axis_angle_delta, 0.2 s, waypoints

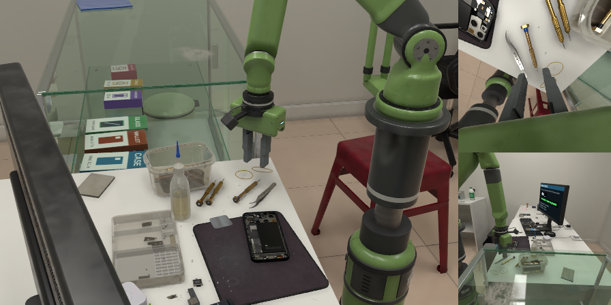R 302 -54 59, 0 0 -100, 74 -68 0, 30. Camera 527 922 652, -15 -86 -49, -99 17 0

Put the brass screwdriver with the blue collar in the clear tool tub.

position: 0.5 0.6 -1.2; rotation: 0.01 0.19 0.98 0.4; gripper: 1.8
